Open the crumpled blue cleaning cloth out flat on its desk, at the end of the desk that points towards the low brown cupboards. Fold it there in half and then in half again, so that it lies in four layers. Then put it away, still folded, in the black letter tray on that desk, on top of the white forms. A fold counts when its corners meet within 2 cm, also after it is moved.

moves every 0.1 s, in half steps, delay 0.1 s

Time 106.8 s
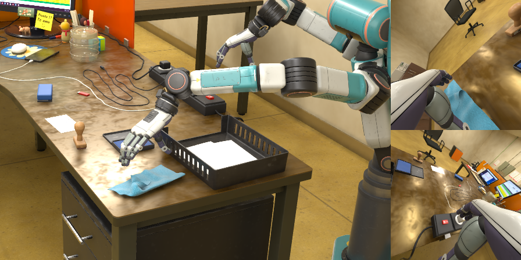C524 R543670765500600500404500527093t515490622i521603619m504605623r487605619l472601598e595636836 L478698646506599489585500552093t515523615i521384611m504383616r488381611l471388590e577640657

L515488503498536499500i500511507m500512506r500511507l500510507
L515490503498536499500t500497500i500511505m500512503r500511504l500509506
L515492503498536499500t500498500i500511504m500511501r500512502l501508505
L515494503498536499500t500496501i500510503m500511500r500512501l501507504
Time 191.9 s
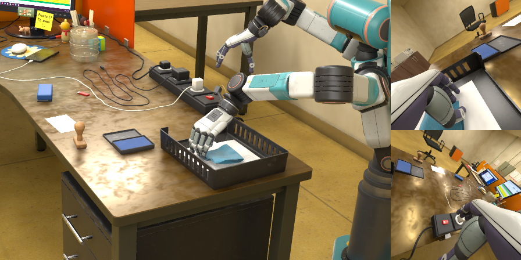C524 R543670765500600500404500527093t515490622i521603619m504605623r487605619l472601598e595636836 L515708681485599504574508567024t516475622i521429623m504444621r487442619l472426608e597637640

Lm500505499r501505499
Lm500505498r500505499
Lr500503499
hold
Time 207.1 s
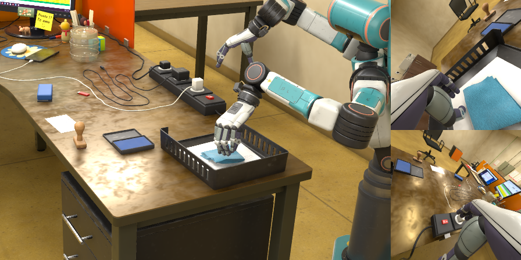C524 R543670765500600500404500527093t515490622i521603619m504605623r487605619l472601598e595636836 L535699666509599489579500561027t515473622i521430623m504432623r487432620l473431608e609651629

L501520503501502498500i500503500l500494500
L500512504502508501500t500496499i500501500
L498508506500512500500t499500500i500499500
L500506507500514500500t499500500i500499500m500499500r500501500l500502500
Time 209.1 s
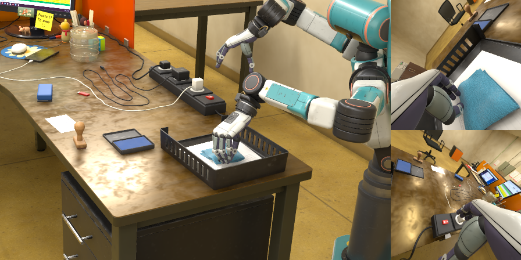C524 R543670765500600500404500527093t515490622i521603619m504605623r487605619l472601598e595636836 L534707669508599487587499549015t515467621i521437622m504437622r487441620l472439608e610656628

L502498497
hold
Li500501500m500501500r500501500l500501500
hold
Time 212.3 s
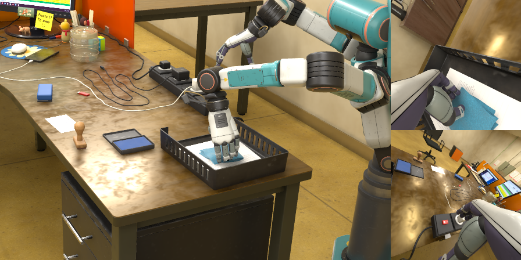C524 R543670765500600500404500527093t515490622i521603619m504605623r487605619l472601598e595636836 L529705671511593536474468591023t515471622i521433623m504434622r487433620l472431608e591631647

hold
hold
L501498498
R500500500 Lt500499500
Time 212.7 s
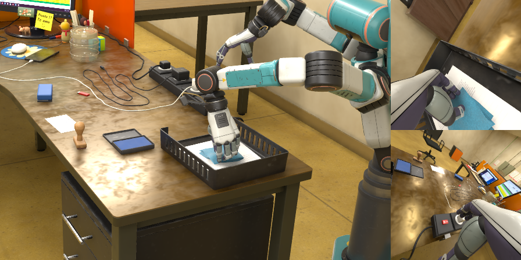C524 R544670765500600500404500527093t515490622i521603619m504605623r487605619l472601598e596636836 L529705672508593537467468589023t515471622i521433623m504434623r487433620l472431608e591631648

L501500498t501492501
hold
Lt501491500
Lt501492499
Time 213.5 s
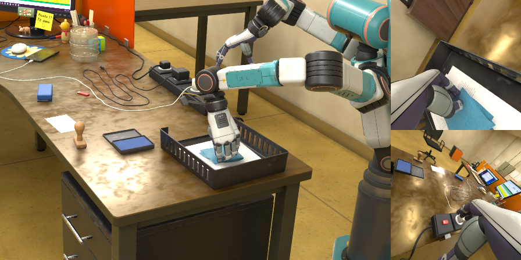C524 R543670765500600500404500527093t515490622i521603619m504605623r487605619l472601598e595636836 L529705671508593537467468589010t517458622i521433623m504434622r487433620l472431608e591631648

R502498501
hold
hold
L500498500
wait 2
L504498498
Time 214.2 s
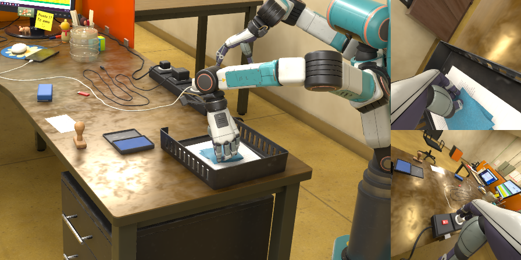C524 R543670765500600500404500527093t515490622i521603619m504605623r487605619l472601598e595636836 L529705671508593537467468589010t517458622i521433623m504434622r487433620l472431608e591631648

hold
L501500498
R499500502 L499500502
L499498502
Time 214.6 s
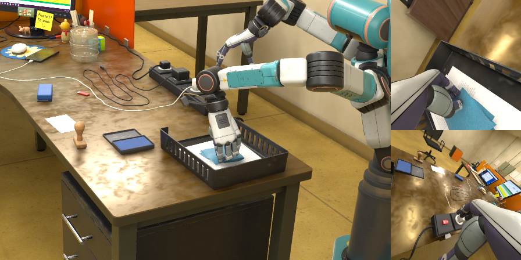C524 R543670765500600500404500527093t515490622i521603619m504605623r487605619l472601598e595636836 L529705671508593537467468589010t517458622i521433623m504434622r487433620l472431608e592631647

hold
hold
L502500504489498502500
L503502507478496505500
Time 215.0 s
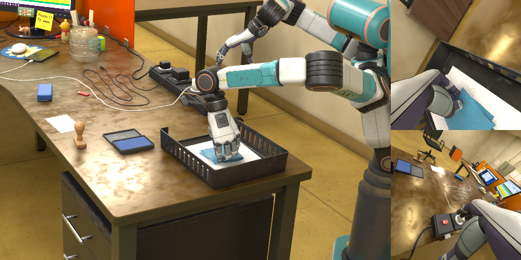C524 R543670765500600500404500527093t515490622i521603619m504605623r487605619l472601598e595636836 L529705671507594534467470589010t517458622i521433623m504434622r487433620l472431608e591630648

L503502507475496505500
L502502504476498504500e485486524
L501502506476498504500
L503502507476498504500
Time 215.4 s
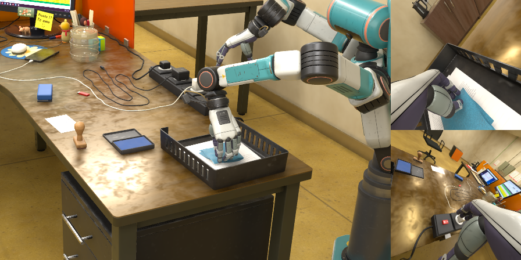C524 R543670765500600500404500527093t515490622i521603619m504605623r487605619l472601598e595636836 L529706672503599516466486593010t517458622i521433623m504434622r487433620l472431608e588627654

L503502507479498503500
R502498501 L502502504482500502500
L501500503489500502500
R500500500
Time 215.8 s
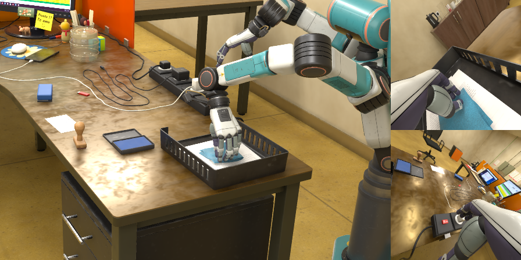C524 R543670765500600500404500527093t515490622i521603619m504605623r487605619l472601598e596636836 L529707673501600503465498594010t517458622i521433623m504434623r487433620l472431608e585624659

R501500498 L501500498
hold
hold
R500498500 Lt500506499
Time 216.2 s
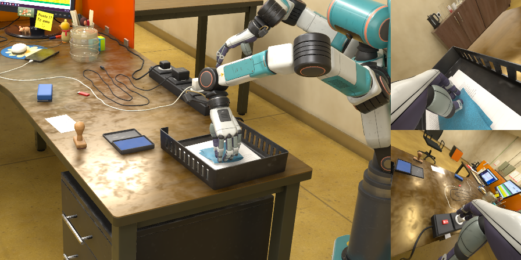C524 R543670765500600500404500527093t515490622i521603619m504605623r487605619l472601598e595636836 L529707673501600503465498594010t517458622i521433623m504434622r487433620l472431608e585624659

hold
R502498501 Lt500507500
Lt499511501
Lt498512501
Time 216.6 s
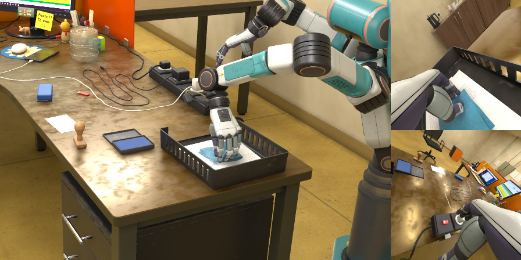C524 R543670765500600500404500527093t515490622i521603619m504605623r487605619l472601598e595636836 L529707673501600503465497594017t516466621i521433623m504434622r487433620l472431608e585624659

Lt498511501
Lt499507500
Lt499504500
hold
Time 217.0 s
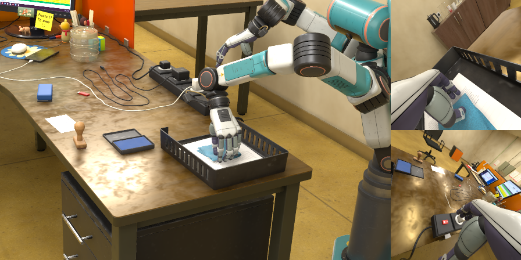C524 R543670765500600500404500527093t515490622i521603619m504605623r487605619l472601598e595636836 L529707673501600503465497594027t515476622i521433623m504434622r487433620l472431608e585624659

hold
hold
hold
hold
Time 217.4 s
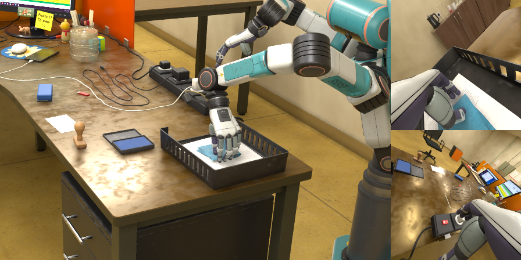C524 R543670765500600500404500527093t515490622i521603619m504605623r487605619l472601598e595636836 L529707672501600503465498594029t514477622i521433623m504434622r487433620l472431608e585624659

hold
R500500500 L500500500
R501500503 L499498502
L498498499
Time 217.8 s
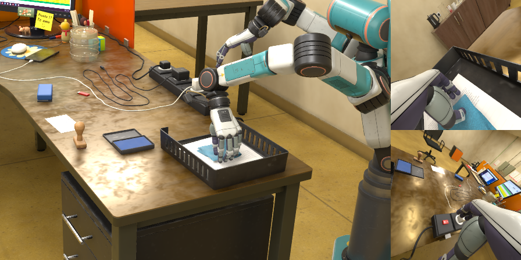C524 R543670765500600500404500527093t515490622i521603619m504605623r487605619l472601598e595636836 L529707672501600503465497594029t514477622i521433623m504434622r487433620l472431608e585624659

L498498492
L500500486
L501500484
R501498498 L501498484
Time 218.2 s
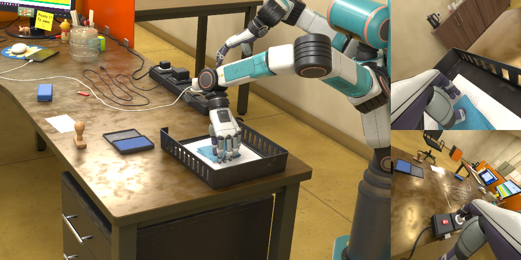C524 R543670765500600500404500527093t515490622i521603619m504605623r487605619l472601598e595636836 L529707670501600503465497594029t514477622i521433623m504434622r487433620l472431608e585625658

L499498483
L498498484
L499498487
L500498488
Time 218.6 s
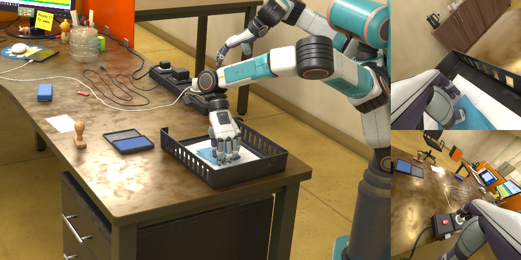C524 R543670765500600500404500527093t515490622i521603619m504605623r487605619l472601598e595636836 L528707667501600503465497594029t514477622i521433623m504434623r487433620l472431608e586625657

L500494493
L499486502
L493474515
L485472526499500502500
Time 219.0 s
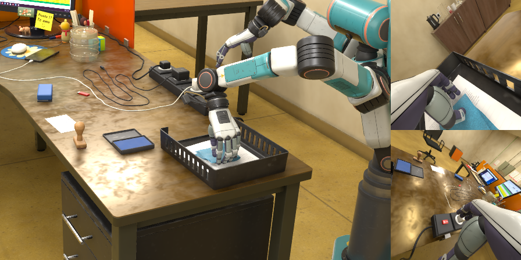C524 R544670765500600500404500527093t515490622i521603619m504605623r487605619l472601598e595636836 L528705667501600503465497594029t514477622i521433623m504434623r487433620l472431608e587625656

L478486534498500503500
L475498539498498503500
L472500544500498504500
L472500544500500504500
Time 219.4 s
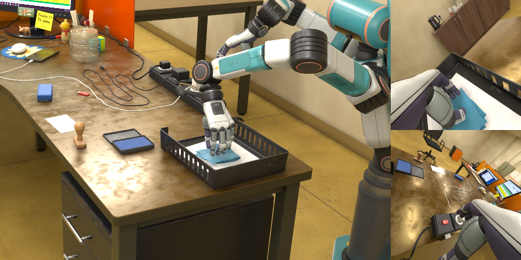C524 R543670765500600500404500527093t515490622i521603619m504605623r487605619l472601598e595636836 L523702675499600502465498593029t514477622i521433623m504434622r487433620l472431608e583623663

L472500544500502504500e472508532
L472502544500500504500e472518525
R501500503 L471502545500500504500e475518524
L477500535
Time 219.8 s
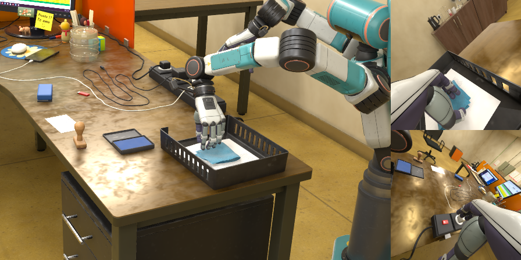C524 R543670765500600500404500527093t515490622i521603619m504605623r487605619l472601598e595636836 L516703684496600501465497594029t514477622i521433623m504434622r487433620l472431608e577625670

L489498517
hold
hold
L503498499
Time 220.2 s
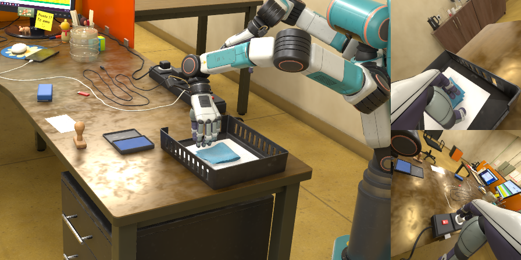C524 R543670765500600500404500527093t515490622i521603619m504605623r487605619l472601598e595636836 L514703687495600501465497594029t514477622i521433623m504434622r487433620l472431608e574626673

R501498498
R500500500 Li500497500m500503500r500504500l500505500
Li499497500r500503500
R501498503 Li499497500m500503500r500503500l500505500
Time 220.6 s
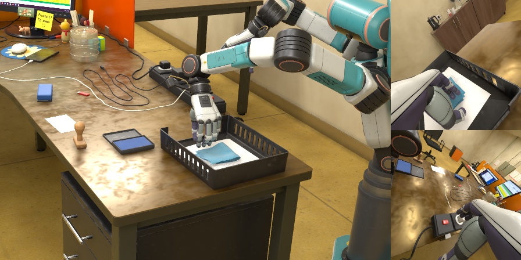C524 R543670765500600500404500527093t515490622i521603619m504605623r487605619l472601598e595636836 L514703688495600501465497594029t514477622i521431624m504436623r487436620l472435608e574626673

Li500497500m500504500r500504500l500504500
Li500496500
Li500495500r500503500
R502500497 Li500494500
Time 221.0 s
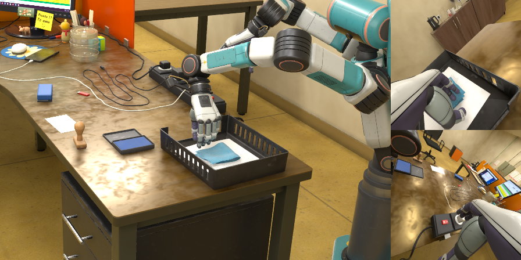C524 R543670765500600500404500527093t515490622i521603619m504605623r487605619l472601598e595636836 L514703688495600501465497594029t514477622i520428623m504439623r487440620l472438608e574626673

Li500493500l500499500
R501498498 Li500493500
Li500493500
Li501494499l500501500
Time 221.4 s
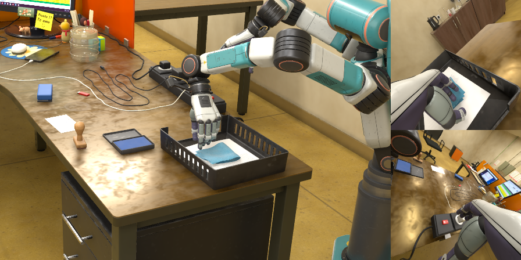C524 R543670765500600500404500527093t515490622i521603619m504605623r487605619l472601598e595636836 L514703688495600501465497594033t514477622i520419624m504439622r487440620l472438608e574626673

R500500500 L500500500
R500500500 L501500498i500497499
L501500498499500502500i500499500l500499500
R501498498 L490504501497496505500i500501500e493512500
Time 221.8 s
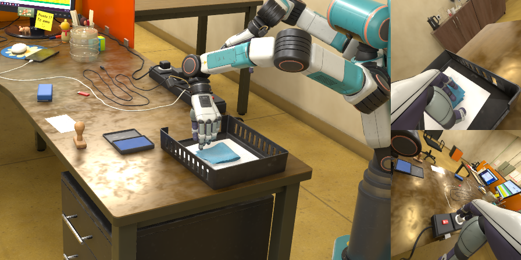C524 R543670765500600500404500527093t515490622i521603619m504605623r487605619l472601598e595636836 L514703688494600501465497594035t514477622i521414623m504439622r487440620l472439608e574626673

L479510503495492511500e484524502
L483514504496492509500i500501500l500501500e487522501
L494512501i500501500
L499508502
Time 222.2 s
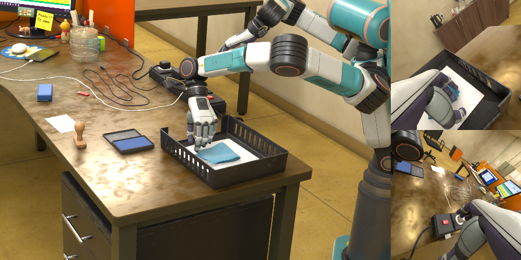C524 R543670765500600500404500527093t515490622i521603619m504605623r487605619l472601598e595636836 L511705688489599498461498592035t514477622i521416623m504439622r487440620l472438608e572630674

R502498501 L502506501l500499500
L502504501l500498500
hold
Ll500501500
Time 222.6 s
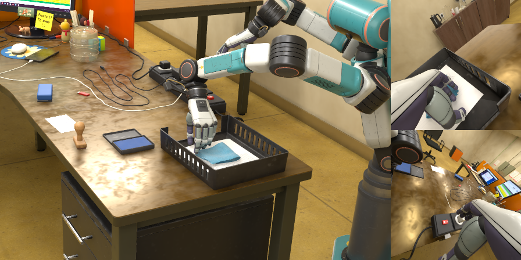C524 R543670765500600500404500527093t515490622i521603619m504605623r487605619l472601598e595636836 L511707688489599498461498592034t514477622i521416623m504439622r487440620l472437608e571630674

L500498500
hold
Ll500499500
hold
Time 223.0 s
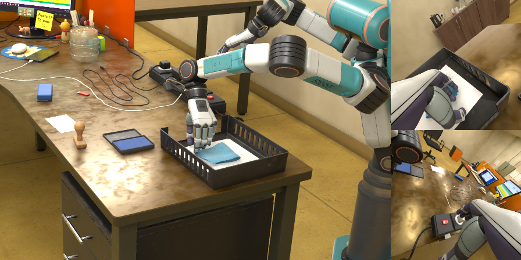C524 R543670765500600500404500527093t515490622i521603619m504605623r487605619l472601598e595636836 L510707688489599498461497592034t514477622i521416623m504439622r487440620l472439608e571630674

R503498499
L502498501l501501500
L501498503
L501498503
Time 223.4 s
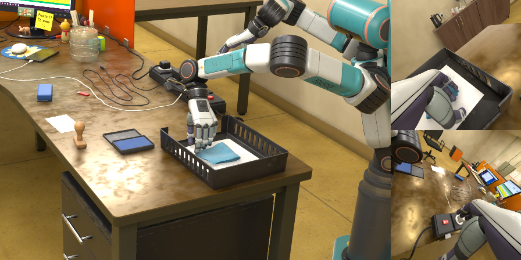C524 R543670765500600500404500527093t515490622i521603619m504605623r487605619l472601598e595636836 L511707688489599498461497592034t514477622i521416623m504439622r487440620l472438608e572630673

Ll499499500
Ll499498500
hold
L501500498l500499500
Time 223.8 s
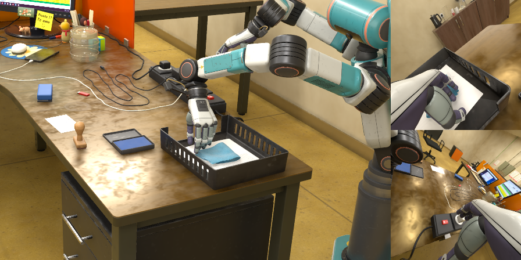C524 R543670765500600500404500527093t515490622i521603619m504605623r487605619l472601598e595636836 L511707689489599498461497592034t514477622i521416623m504439622r487440620l472437608e571630674

L504502498l501502500
L504504498
L501504498
L500504500l500499500
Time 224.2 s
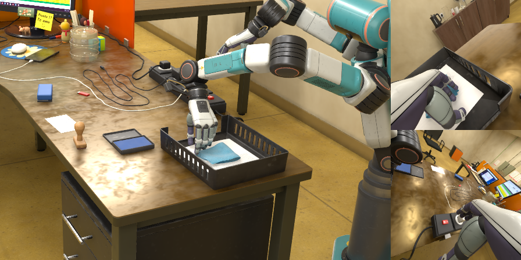C524 R543670765500600500404500527093t515490622i521603619m504605623r487605619l472601598e595636836 L511708688489599498461497592034t514477622i521416623m504440622r487440620l472439608e571631674

Ll499498500
hold
Lm500501501
Lm500500501
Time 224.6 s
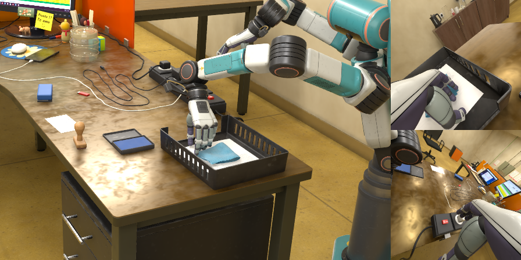C524 R544670765500600500404500527093t515490622i521603619m504605623r487605619l472601598e596636836 L511708689489599498461498592034t514477622i521416623m504440623r487440620l472437608e571631674

L501500498
L501500498500500500500
hold
Lm499498500
Lm499497500
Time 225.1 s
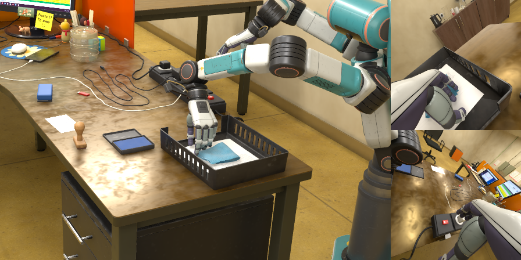C524 R543670765500600500404500527093t515490622i521603619m504605623r487605619l472601598e595636836 L511708688489599498461498592034t514477622i521416623m504441623r487440620l471437608e571631674

L500502500m499496500
Lm500498500
Lm501499501
Lm501501501
Lm501503500
Lm501503500
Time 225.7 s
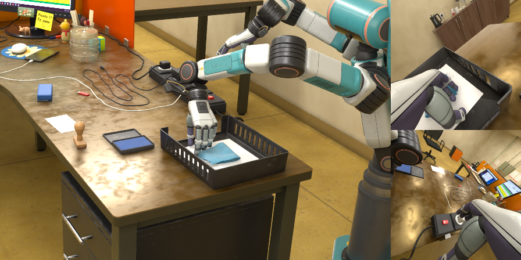C524 R543670765500600500404500527093t515490622i521603619m504605623r487605619l472601598e595636836 L511708688489599498461498592034t514477622i521416623m504440622r487440620l471437608e571631674

hold
Lm500500501
Li500506500m499497502
R502498501 Lm498494502
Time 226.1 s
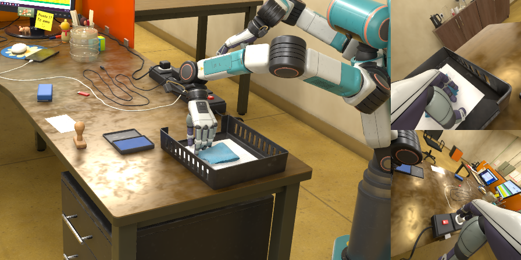C524 R543670765500600500404500527093t515490622i521603619m504605623r487605619l472601598e595636836 L511708688489599498461498592032t514477622i521417623m505443622r487441620l471437608e571631674

hold
R500500500 L500502500
R500500500 L499502502m499495501
Lm500494501
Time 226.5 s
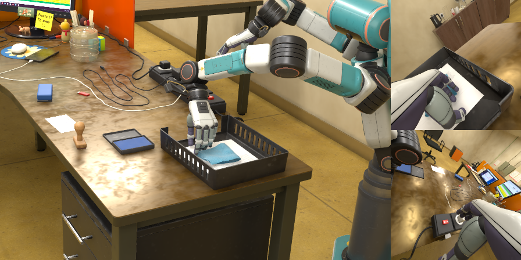C524 R543670765500600500404500527093t515490622i521603619m504605623r487605619l472601598e595636836 L511708688489599498461498592031t514477622i521422623m503441623r487441620l471437608e571631674

R501498503
Lm501495502
R501498498 Lm501497501
Lm501500501
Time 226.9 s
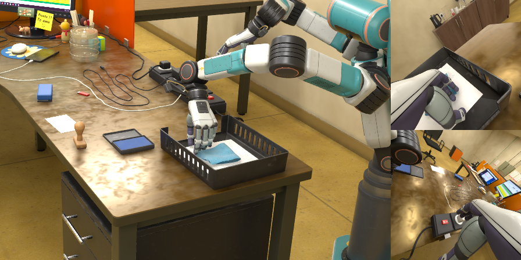C524 R543670766500600500404500527093t515490622i521603619m504605623r487605619l472601598e595636836 L511708688489599498461498592032t514477622i521422623m504439622r487441620l471437608e571631674

Lm501502500
Lm501504500
Lm500504500
Lm499502500
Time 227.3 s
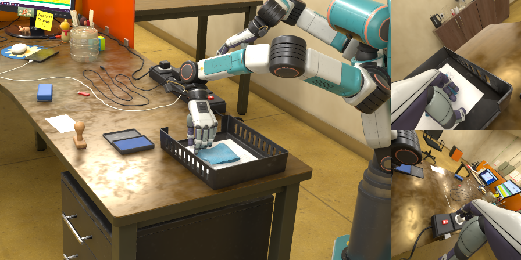C524 R543670765500600500404500527093t515490622i521603619m504605623r487605619l472601598e595636836 L511708688489599498461498592030t514477622i521422623m505442622r487441620l471437608e571631674

Lm499499501
Lm498496501
Lm498494502
L502498501
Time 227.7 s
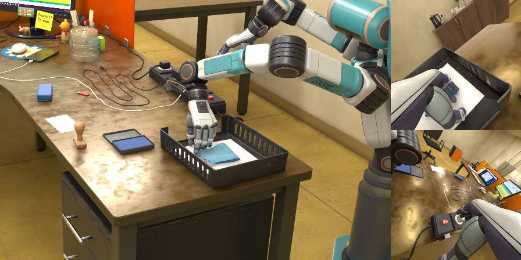C524 R544670766500600500404500527093t515490622i521603619m504605623r487605619l472601598e596636836 L511708689489599498461498592030t514477622i521422623m503442622r487440620l471437608e571631674

L501492498m499494501
L502484497m501497501
L501478498m501501499
L500478500
